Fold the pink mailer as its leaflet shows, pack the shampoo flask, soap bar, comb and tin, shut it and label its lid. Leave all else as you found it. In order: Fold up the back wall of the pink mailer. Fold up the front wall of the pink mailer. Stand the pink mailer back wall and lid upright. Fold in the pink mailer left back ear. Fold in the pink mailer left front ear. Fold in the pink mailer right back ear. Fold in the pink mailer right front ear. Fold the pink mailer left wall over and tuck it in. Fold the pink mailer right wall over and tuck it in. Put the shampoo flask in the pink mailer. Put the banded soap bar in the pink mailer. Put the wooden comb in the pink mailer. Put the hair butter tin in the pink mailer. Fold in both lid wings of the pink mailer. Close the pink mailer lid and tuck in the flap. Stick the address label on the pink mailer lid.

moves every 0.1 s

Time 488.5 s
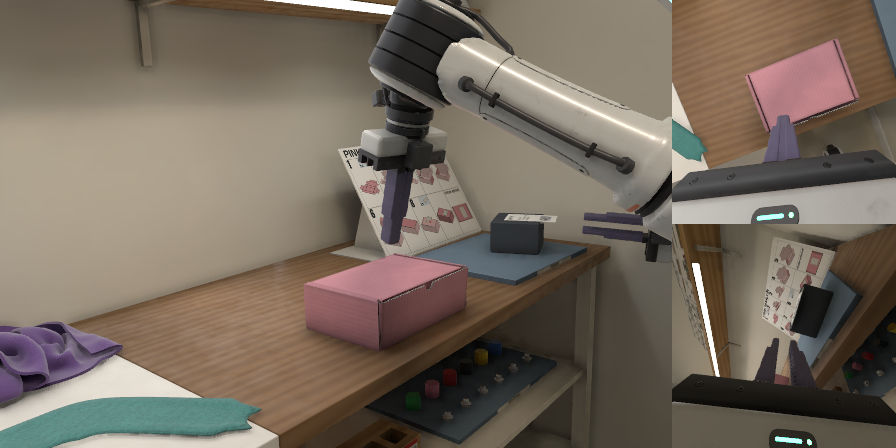C511 R630572574408494539499599514019e704586475 L516554480487597520583500556000e517490391

R502503529491509500500 L489498505502502501500
R496504527493506500503 L489499504502502501500
R495503522496504500503 L491499503502501502500
R497502516497503500503 L494498503502501501500
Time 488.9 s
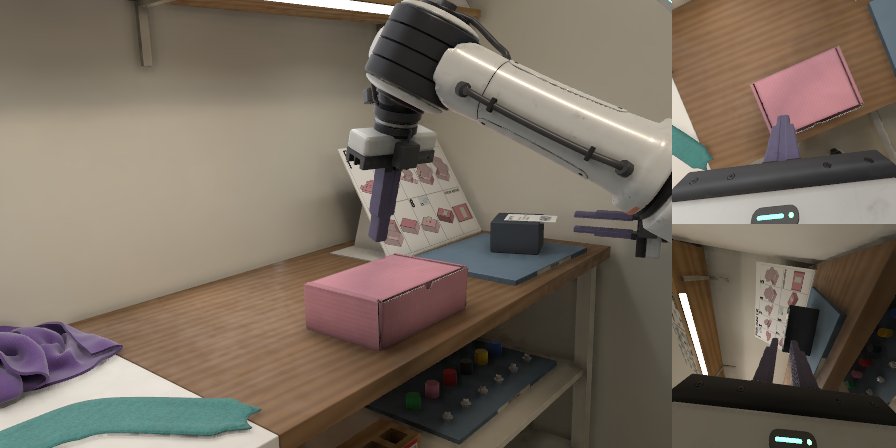C511 R630573588414499551500600501022e703584481 L511554482485596524585500553000e516491391

R498501508498502500496
hold
R500500500
hold
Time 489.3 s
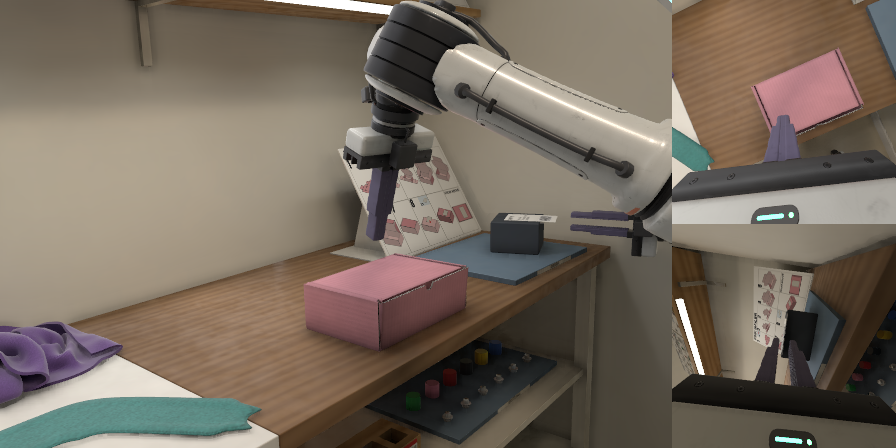C511 R630573590415500552499600499018e703583483 L510553483485596525585500552000e516491390

hold
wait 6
R498500502
R495500504500500500503
R491499505
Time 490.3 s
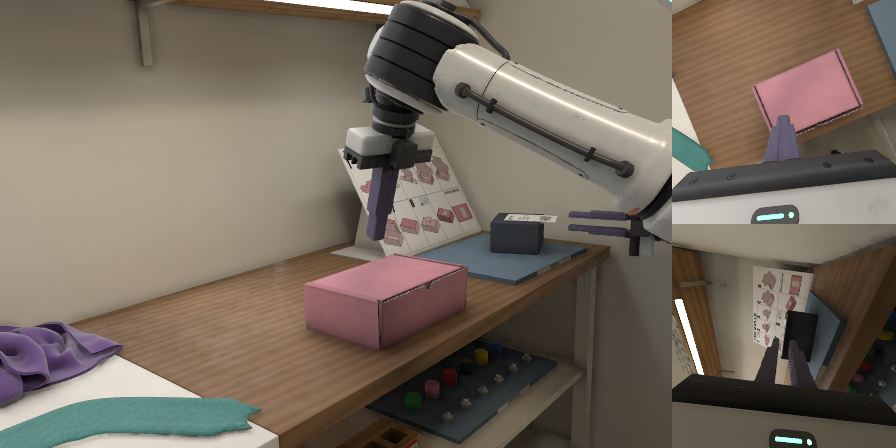C511 R628573591415500552499600499018e703583483 L510553483485596525585500552000e516491390

R489499506500500500497
R489500508
R489500508500500500496e497496509
R489499508
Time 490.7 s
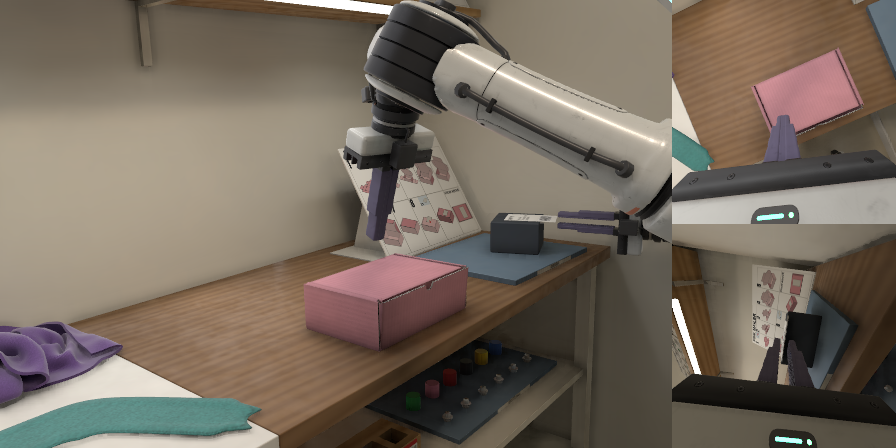C511 R623573594414500552499600499014e700583487 L510553483485596525585500552000e516491390

R490500507
R492500506
R494500504
hold
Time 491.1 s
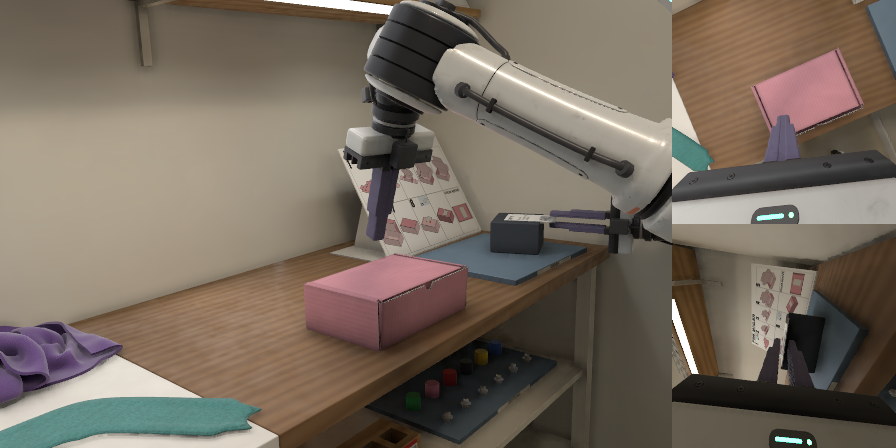C511 R620573597414500552499600500014e698582490 L510553483485596525585500552000e516491390

hold
R500500500
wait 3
R499500501500500500503
R498500501500500500486
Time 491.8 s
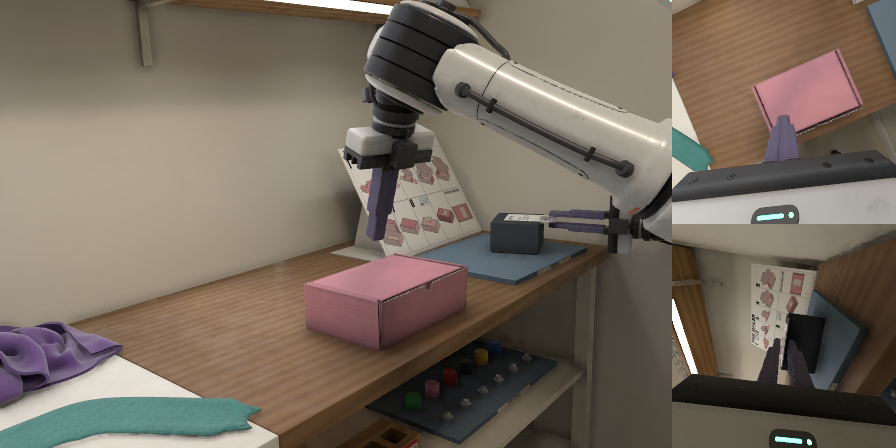C511 R619573597415500552499600500014e698582491 L510553483485596525585500552000e516491390

hold
R499500500
hold
hold
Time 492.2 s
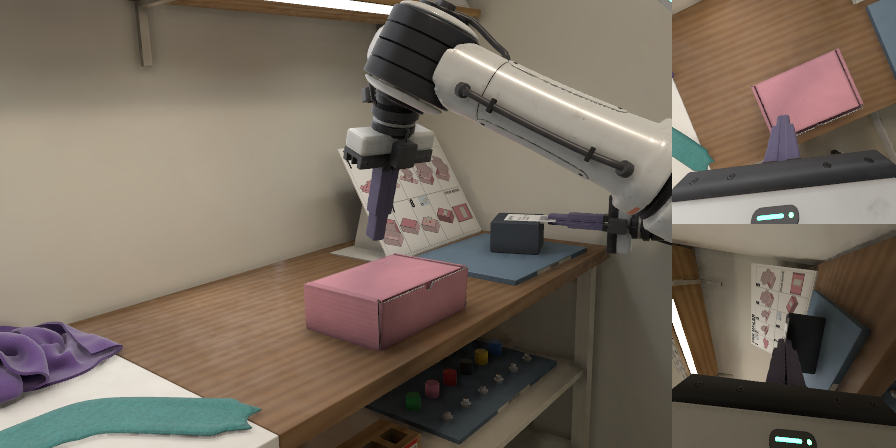C511 R619573597415500552500600500000e698582491 L510553483485596525585500552000e516491390

hold
hold
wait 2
R500499500
R501498500
